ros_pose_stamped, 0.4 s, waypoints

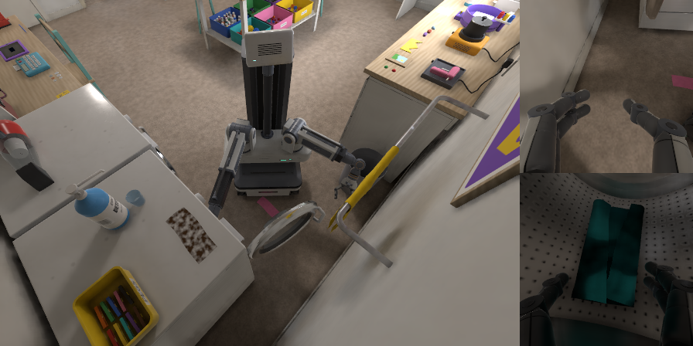R 749 -424 258, 51 -39 -77, -53 -84 8, 108, tips 0 -63 146, 12 62 147, -12 62 147. L 432 451 299, 60 -36 -71, -59 -81 -9, 46, tips 0 32 146, 12 -31 146, -12 -31 147. Camera 1032 -40 1644, -51 -1 -86, 1 100 -2
right_pose: {position: {x: 0.7488, y: -0.4243, z: 0.2576}, orientation: {x: 0.907, y: -0.249, z: 0.314, w: 0.129}}
right_gripper: {position: 0.1082}
right_thumb: {thumb_x: 0.0000, thumb_y: -0.0633, thumb_z: 0.1457}
right_index: {index_x: 0.0115, index_y: 0.0620, index_z: 0.1466}
right_middle: {middle_x: -0.0115, middle_y: 0.0620, middle_z: 0.1466}
left_pose: {position: {x: 0.4318, y: 0.4513, z: 0.2992}, orientation: {x: 0.875, y: -0.302, z: 0.370, w: 0.077}}
left_gripper: {position: 0.0456}
left_thumb: {thumb_x: 0.0000, thumb_y: 0.0321, thumb_z: 0.1456}
left_index: {index_x: 0.0115, index_y: -0.0308, index_z: 0.1463}
left_middle: {middle_x: -0.0115, middle_y: -0.0305, middle_z: 0.1466}

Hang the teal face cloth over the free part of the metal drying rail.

right_pose: {position: {x: 0.7507, y: -0.4255, z: 0.2439}, orientation: {x: 0.907, y: -0.249, z: 0.315, w: 0.129}}
right_gripper: {position: 0.1081}
right_thumb: {thumb_x: 0.0000, thumb_y: -0.0635, thumb_z: 0.1457}
right_index: {index_x: 0.0115, index_y: 0.0618, index_z: 0.1469}
right_middle: {middle_x: -0.0115, middle_y: 0.0618, middle_z: 0.1469}
left_pose: {position: {x: 0.4317, y: 0.4514, z: 0.2991}, orientation: {x: 0.875, y: -0.302, z: 0.370, w: 0.077}}
left_thumb: {thumb_x: 0.0000, thumb_y: 0.0319, thumb_z: 0.1456}
left_index: {index_x: 0.0115, index_y: -0.0309, index_z: 0.1462}
left_middle: {middle_x: -0.0115, middle_y: -0.0312, middle_z: 0.1467}
